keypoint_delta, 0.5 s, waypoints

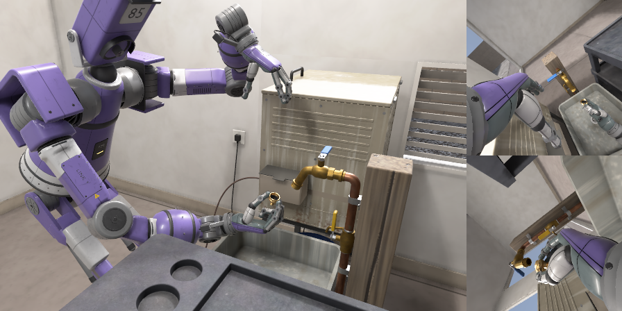R 112 463 816, 54 -84 9, 78 46 -42, 22, tips 13 24 124, 24 63 125, 6 60 124, -10 43 56. L 87 201 928, 3 100 3, -89 1 46, 96, tips 15 12 123, 21 -106 124, 4 -106 125, -13 -107 122. Camera 1296, 0 37 93, 100 -1 0

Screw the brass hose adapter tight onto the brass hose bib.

R557494516477491439455475454t503511498i499495499m500497499r500500500 L501502500499499500499500500
